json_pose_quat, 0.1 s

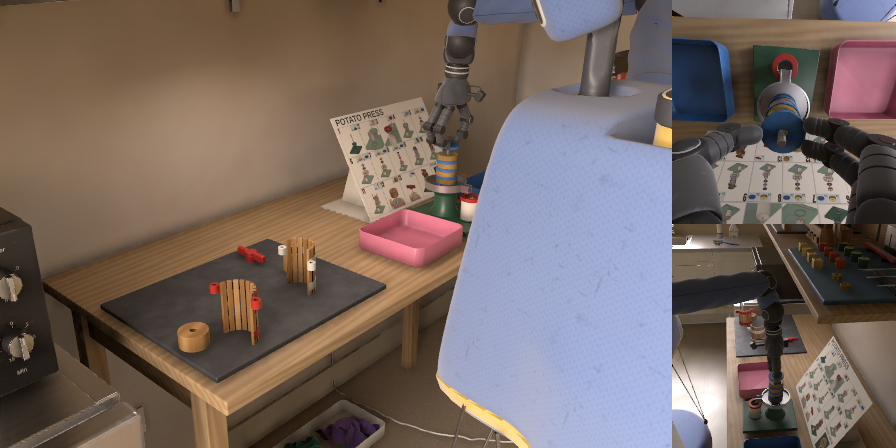R 670 -472 210, 6 1 -100, -7 100 0, 46, tips 0 -37 161, 15 32 161, -15 32 160. Base. Camera -376 844 645, 70 -61 -37, -66 -75 0
{"arm": {"position": [0.670, -0.472, 0.210], "rotation": [0.029, -0.036, 0.999, 0.002], "gripper": 0.046, "thumb": [0.000, -0.037, 0.161], "index": [0.015, 0.032, 0.161], "middle": [-0.015, 0.032, 0.160]}, "base": [0.000, 0.000, 0.000]}

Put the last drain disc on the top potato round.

{"arm": {"position": [0.671, -0.472, 0.197], "rotation": [0.019, -0.036, 0.999, -0.001], "gripper": 0.031, "thumb": [0.000, -0.031, 0.158], "index": [0.015, 0.029, 0.160], "middle": [-0.015, 0.027, 0.159]}}
